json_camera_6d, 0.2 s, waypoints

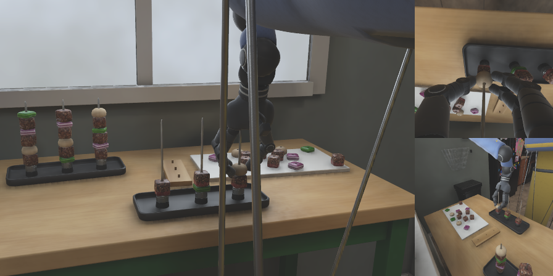R 74 60 1021, -11 83 54, -96 6 -28, 28, tips 0 -27 177, 15 24 178, -15 22 178. Camera 414, 2 -97 -26
{"arm": {"position": [0.074, 0.060, 1.021], "rotation": [0.269, 0.550, -0.790, -0.957, 0.059, -0.285], "gripper": 0.028, "thumb": [0.000, -0.027, 0.177], "index": [0.015, 0.024, 0.178], "middle": [-0.015, 0.022, 0.178]}}

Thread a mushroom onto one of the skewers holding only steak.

{"arm": {"position": [0.074, 0.063, 1.020], "rotation": [0.270, 0.544, -0.795, -0.957, 0.058, -0.286], "gripper": 0.033, "thumb": [0.000, -0.030, 0.177], "index": [0.015, 0.028, 0.178], "middle": [-0.015, 0.026, 0.178]}}
